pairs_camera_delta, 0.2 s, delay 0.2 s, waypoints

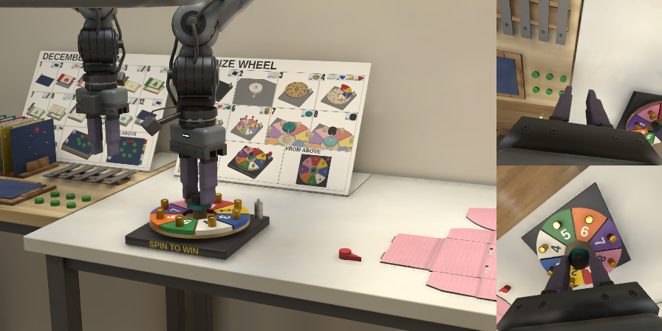R -86 49 1213, 1 97 25, -70 -17 69, 37. L -290 -34 1406, 1 97 24, 91 9 -40, 29. Base. Camera 421, -1 -97 -24

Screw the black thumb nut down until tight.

R: position x=+0 y=+0 z=+0 rotation rx=-0.2 ry=-22.7 rz=-5.7 grip=-37 | L: position x=+0 y=+1 z=-1 rotation rx=+0.1 ry=-0.3 rz=+0.0 | base forward=+1 left=+0 turn_left=+0.0
